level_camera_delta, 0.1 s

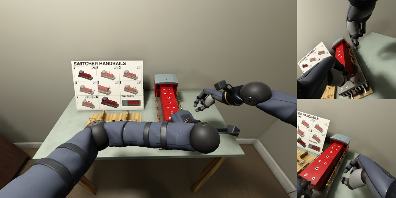R 220 398 405, -42 90 4, -2 -5 100, 4, tips 15 32 125, 16 60 125, 6 43 74, -10 40 66, -21 39 59. L 140 436 321, -1 97 24, 8 24 -97, 0, tips 14 -43 124, 17 -51 125, 7 -43 69, -9 -40 61, -21 -40 55. Base. Camera 1375, 0 65 76, 100 0 0

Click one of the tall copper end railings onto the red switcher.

R500500500t500500499i500500500m500500499r500500500l500500500 L500504500500500500500t501492498i501507498m500500497r500500498l500500498 B500500500
